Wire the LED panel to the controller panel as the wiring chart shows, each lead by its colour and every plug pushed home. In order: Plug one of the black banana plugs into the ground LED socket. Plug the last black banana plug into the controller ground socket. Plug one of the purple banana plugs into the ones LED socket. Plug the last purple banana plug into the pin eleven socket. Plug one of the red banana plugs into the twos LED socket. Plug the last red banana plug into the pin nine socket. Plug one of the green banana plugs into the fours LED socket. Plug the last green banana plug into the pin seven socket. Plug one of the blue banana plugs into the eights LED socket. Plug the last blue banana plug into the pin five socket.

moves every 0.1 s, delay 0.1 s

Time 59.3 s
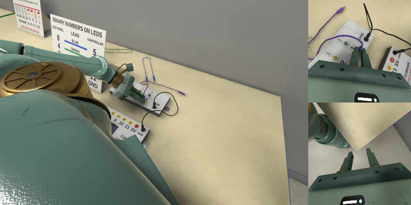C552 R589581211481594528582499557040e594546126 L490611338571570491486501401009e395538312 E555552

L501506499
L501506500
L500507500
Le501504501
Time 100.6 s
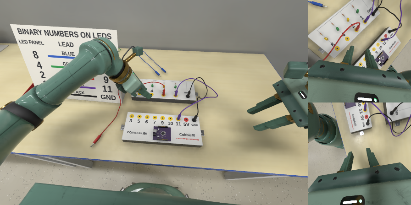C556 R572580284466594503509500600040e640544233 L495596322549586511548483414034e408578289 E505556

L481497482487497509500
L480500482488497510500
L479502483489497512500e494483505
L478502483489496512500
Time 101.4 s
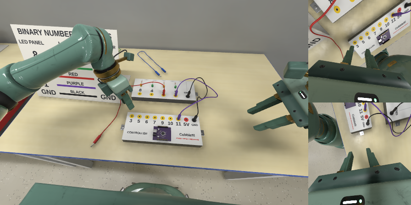C556 R572580284466594503509499600040e640544233 L478595308522596485564474427034e401561293 E505556

L476502482489496512500
L476502483490496512500
L476501483490496512500
L477501483489496512500
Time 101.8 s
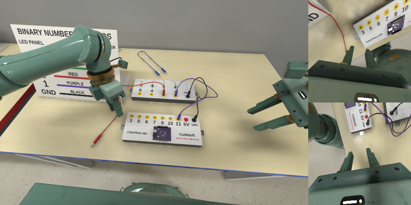C556 R572580284466594503509500600040e640544233 L468596300507596472572476435034e397554293 E505556

L478502484489496512500
L479502485490497513500
L480502486490497513500
L481504487491496513500
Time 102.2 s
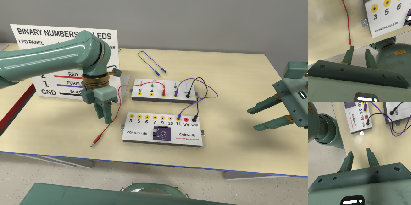C556 R572580284466594503509500600040e640544233 L459597293492591458579480442034e395549293 E505556

L482506488491497513500
L484511488492497513500
L485517488493498514500
L487520490494498513500
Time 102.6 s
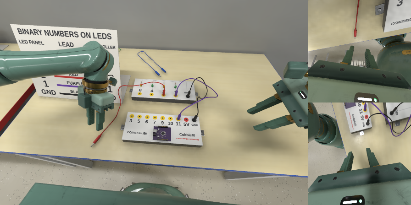C556 R572580284466594503509499600040e640544233 L451600288479582446585488449034e396547294 E505556

L490518492495498511500
L493514495497499508500
L494510497498499506500
L497505498499500503500
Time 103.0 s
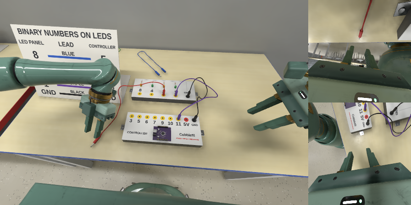C556 R572580284466594503509500600040e640544233 L447607285467573440587499451034e399549295 E505556

L499502499
L500500499
L500500499500500500500
hold
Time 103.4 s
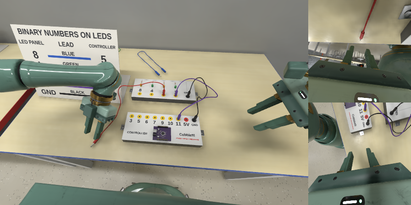C556 R572580284466594503509499600040e640544233 L446609285465571439587501451034e400549296 E505556

hold
L500502500
L500505501500499500500
L499508501
L499511501500499500500
L499514500500499500500
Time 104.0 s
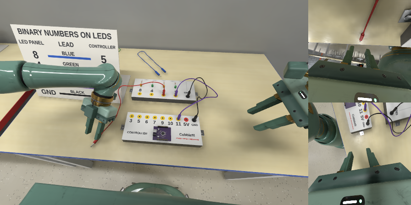C556 R572580284466594503509500600040e640544233 L446611285466571439588501452034e400551296 E505556

L500516500
L500515500
L500513500
L500510500
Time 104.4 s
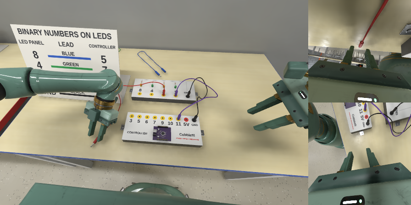C556 R572580284466594503509500600040e640544233 L446617285466571438588501453034e401555295 E505556

L500507500
hold
hold
hold
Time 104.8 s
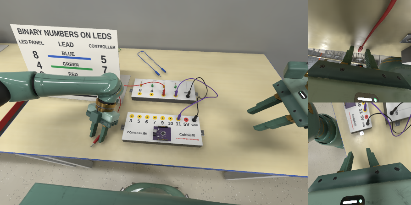C556 R572580284466594503509499600040e640544233 L446620285466571438588501453034e401557295 E505556

L500499499500499500466
hold
hold
L500500500
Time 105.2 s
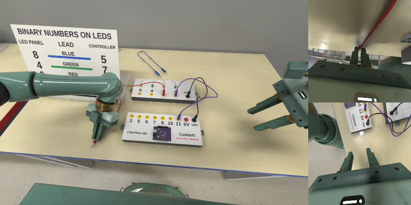C556 R572580284466594503509499600040e640544233 L446620285467571438589501454009e401557295 E505556

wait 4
L500493499501501498500
L500486499501501495500
L500477500502501493500
L501471500502502491500
